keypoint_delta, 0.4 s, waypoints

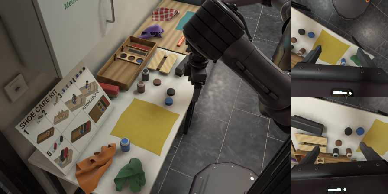R 212 808 994, -26 97 3, -13 0 -99, 110. L 181 697 675, 0 100 0, 3 0 -100, 97. Base. Camera 1781, 0 74 67, 100 0 0

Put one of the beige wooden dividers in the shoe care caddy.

R500500500 L519547531532500511466499491
